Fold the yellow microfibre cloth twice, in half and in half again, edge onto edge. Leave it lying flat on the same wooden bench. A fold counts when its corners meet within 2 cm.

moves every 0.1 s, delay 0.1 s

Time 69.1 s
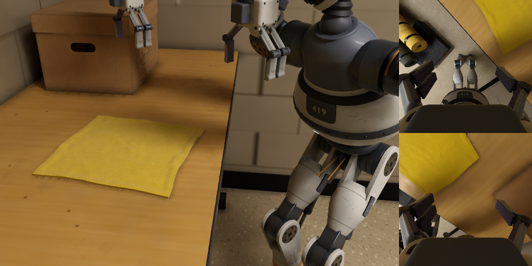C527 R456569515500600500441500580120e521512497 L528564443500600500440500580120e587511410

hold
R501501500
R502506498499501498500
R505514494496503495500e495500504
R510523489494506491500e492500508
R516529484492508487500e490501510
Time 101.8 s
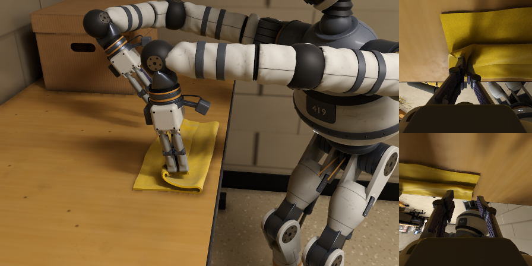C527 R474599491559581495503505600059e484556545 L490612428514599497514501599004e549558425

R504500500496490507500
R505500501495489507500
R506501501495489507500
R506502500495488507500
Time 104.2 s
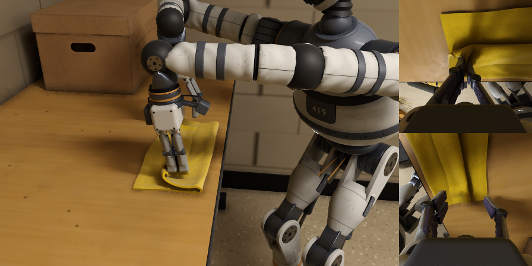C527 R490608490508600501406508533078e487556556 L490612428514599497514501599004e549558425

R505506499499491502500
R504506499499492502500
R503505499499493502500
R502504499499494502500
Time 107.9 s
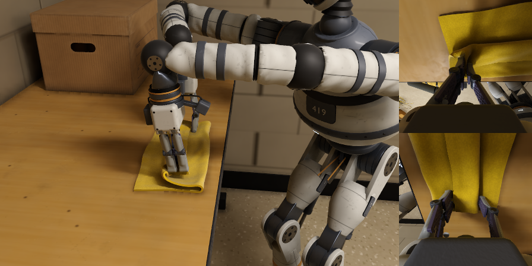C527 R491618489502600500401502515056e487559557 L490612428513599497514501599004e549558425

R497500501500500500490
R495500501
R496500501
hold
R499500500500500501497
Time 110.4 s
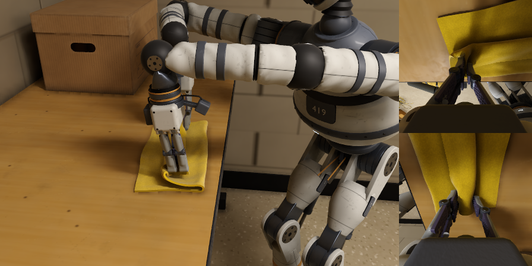C527 R488616490502600500401502515033e487558557 L490612428513599497514501599004e549558425

R495501500
R496501500
hold
hold
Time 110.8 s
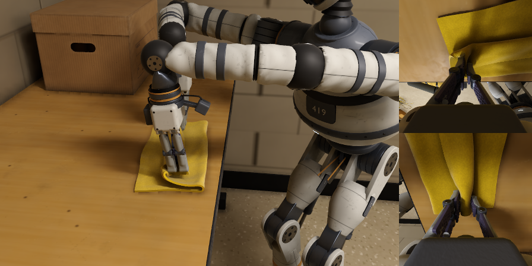C527 R487617490502600500401502515023e487559557 L490612428513599497514501599004e549558425

R497500500500500500490
R495501501
R496501501500500500497
hold
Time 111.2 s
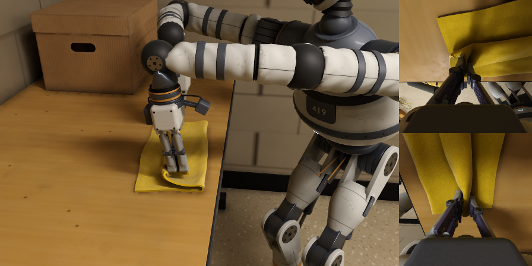C527 R485617490502600500401502515011e487559557 L490612428513599497514501599004e549558425

hold
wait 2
R498500500500500500495
R497500500500500500495
hold
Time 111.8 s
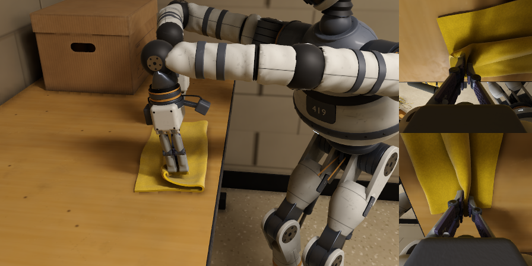C527 R485617490502600500401502515006e487559557 L490612428513599497514501599004e549558425

hold
hold
R501498500500500500490 L499497500500499500500
R502495500500499499500 L499494500
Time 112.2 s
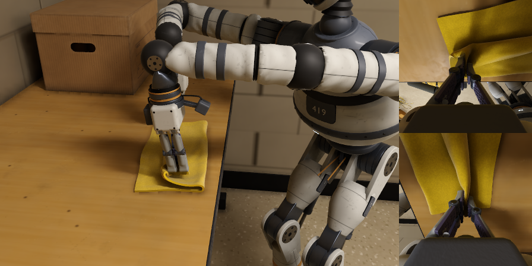C527 R485617490502600500401502515005e487559557 L490611428514599497514501599004e549558425

R504492501500498499500 L501492500500498500500
R505491501500498498500 L502490500500498500500
R506490501500498498500 L503489500500497500500
R507489500500497498500 L504488500500497500500
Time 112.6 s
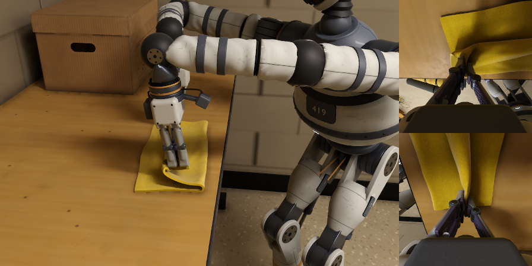C527 R487613490504600500401504512005e488557558 L491607428513599498511501599004e550555426

R510488499500497498500 L505487500500497500500
R511489499500497497500e499500498 L506486500501497499500
R511490500500497496500 L507485500501497499500e504493491
R511491501500497496500 L507485500500497500500
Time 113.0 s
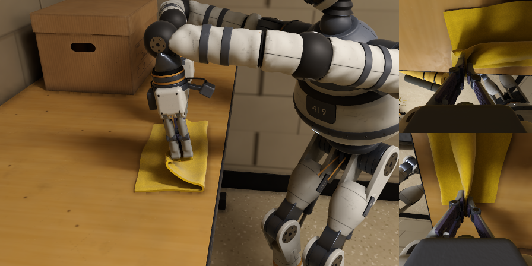C527 R491608490507600499401507507005e488557557 L493601428514599499507500600004e551551422

R513491501500498496500 L509487500500497500500
R514491500500499496500 L510487501
R514492500500500496500 L510488500
R513494500500500497500 L510488499
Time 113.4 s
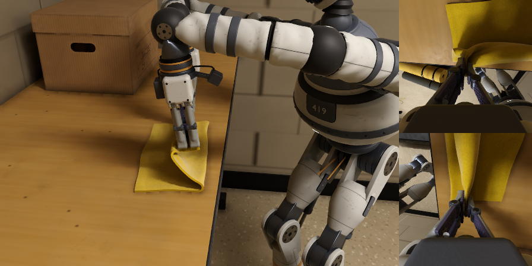C527 R496604490512599499401512506005e488555557 L497596428513599499505501600004e555547416

R512495501500500497500 L511490499
R512495501500500497500 L511491499
R510496500500500497500 L509493499
R508498499 L507494499
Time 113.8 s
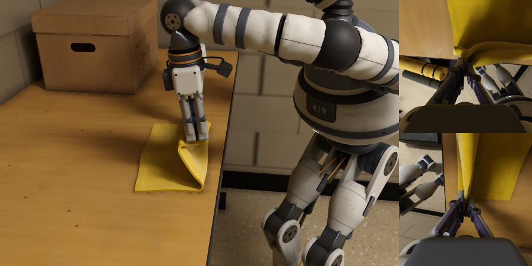C527 R501602490516599499401516506005e488554557 L501592428513599499505500600004e558544412

R504499500
R501499500500500499500
R500500500 L500500500
hold
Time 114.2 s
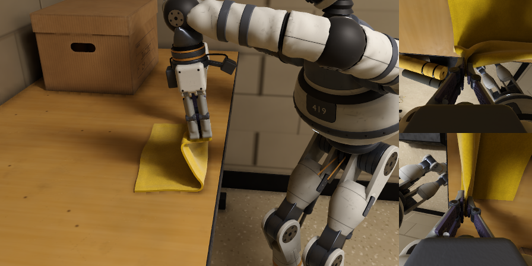C527 R502602490517599499402517506005e488554557 L502591428514599499505500600004e558543411

hold
R500501500500500498500 L501502500
R499503500500500495500 L501505499
R498504500500500493500 L501507499
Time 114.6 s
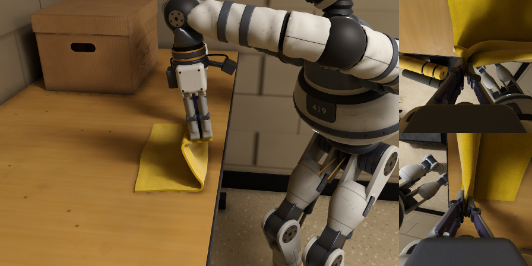C527 R502602490520598499402520506005e488555557 L502592428514599499505500600004e559543410

R497505500499500493500 L501508499
R496506500499500492500 L501509500
R496507500500500491500 L500510500
R495508500500500489500 L500512500
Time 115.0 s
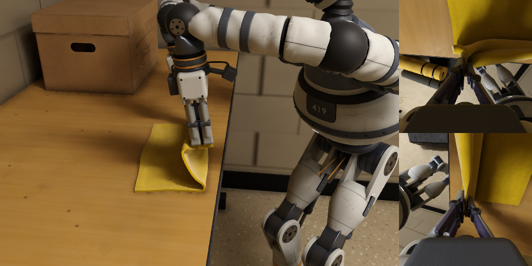C527 R501605490531595498405531506005e488557558 L503596428514599499505500600004e559545409

R494508500499500489500 L500512500
R494508500499500489500 L497512500
R494508501500500488500 L495512500
R494507501500500488500 L493512500
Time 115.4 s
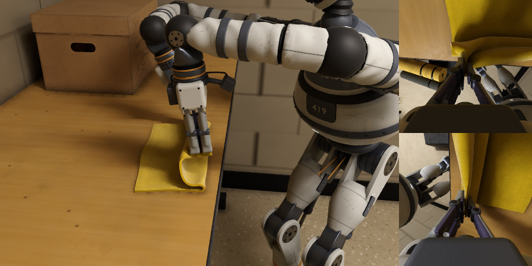C527 R498608490547588498412547505005e487560557 L502601428514599499505500600004e558547409

R493507500499500488500 L492511500
R492507500499500489500 L491511500
R492507500500500489500 L492511500
R493507500500500490500 L492510501
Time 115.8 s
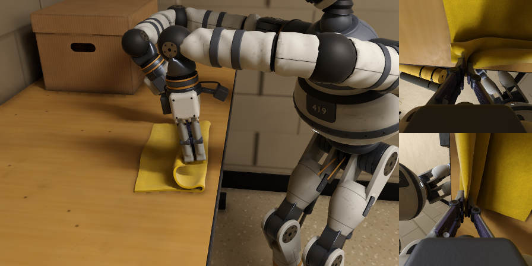C527 R495611490561579497421561505005e485563554 L498606428514599499505500600004e555550412

R494506500500500491500e497510493 L493509500
R495506501500500492500 L493507501
R496505501499500492500 L494506501
R497503500499500494500 L495504501
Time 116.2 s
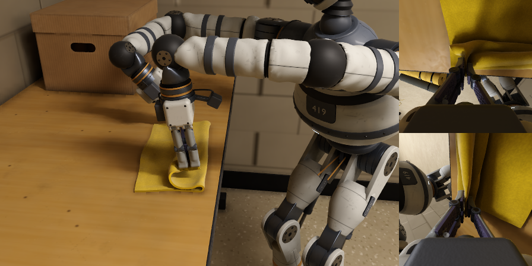C527 R493613490571571496430571504005e484567551 L495609428514599499505500600004e553553415

R498503500500500495500 L496504500
hold
hold
hold
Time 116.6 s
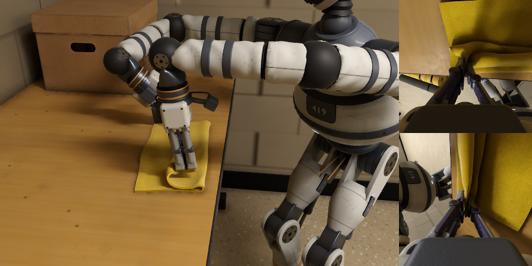C527 R492614490574568496433574504005e484567550 L494610428514599499505500600004e552554417

R500498500 L501497500
R501497500500500501500 L501494500
R503496500500500503500 L503492499
R504495500500500503500 L504491499
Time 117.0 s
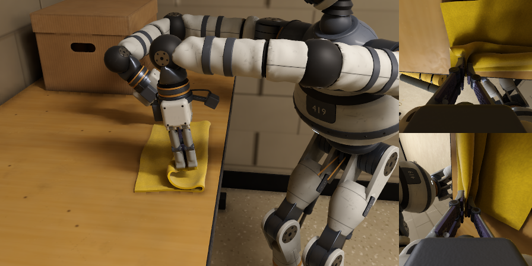C527 R493613490572569496431572504005e484567551 L495608428514599499505500600004e553553416

R504494500500500503500 L505489500
R504494500500500504500 L505488500
R504494499500500505500 L506487500
R505493499500500505500 L507487500e505495493
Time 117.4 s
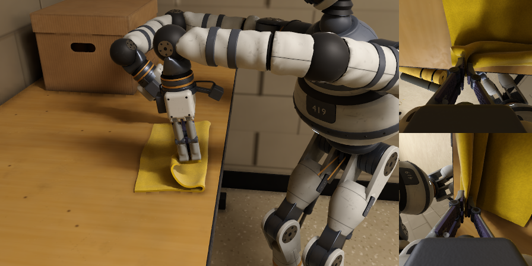C527 R495611490567574496426567504005e485565553 L497603428513599499505500600004e555549414

R506493500501500506500 L508487500
R507493500501500506500 L509488500
R508493500500500506500 L511488499
R509492501500500507500 L514489499
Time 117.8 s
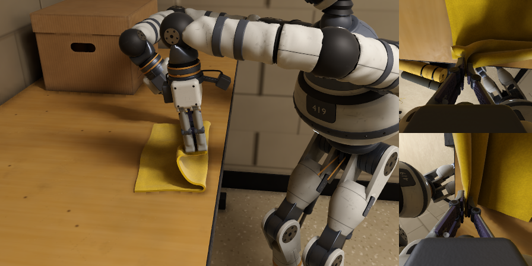C527 R498608490560580497421561505005e486562555 L501598428513599499505500600004e558546410

R510493501500500507500 L516490498
R510493500500500507500 L516491498
R508494500501500507500 L515493499
R508495500501499506500 L514497499
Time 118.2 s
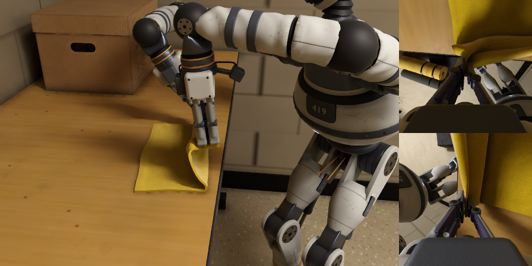C527 R502605490551586497414551505005e487560557 L508594427513599499505500600004e563542404

R507499500500499505500 L511505499
R505504500500500503500 L508511499
R502507501500500500500 L504513499
R500508501500500497500 L501512499
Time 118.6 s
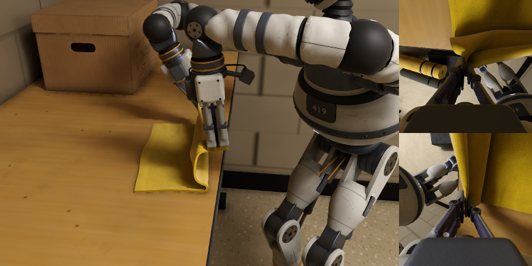C527 R504606490548588497412548505005e487559558 L511597427514599499505500600004e565543400

R497507500500500497500 L498511499
R495505500500500497500 L496509500
R494503501500500498500 L495507500e495507502
R494502501500500498500 L495505500
